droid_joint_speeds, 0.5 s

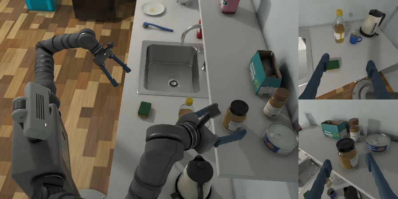R joints 129 37 -55 59 -134 109 -29, 615 -303 712, 85 32 -41, 35 -93 0, 92. L joints 108 91 -72 128 -87 80 -25, 422 298 327, 54 -54 -64, -71 -70 0, 100. Camera 276 -660 1338, 19 60 -78, 96 -26 3

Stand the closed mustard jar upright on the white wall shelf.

[0.17, 0.08, -0.06, 0.02, 0.02, 0.16, -0.07, 0.26, 0.00, 0.00, 0.00, 0.00, 0.00, 0.00, 0.00, 0.19]
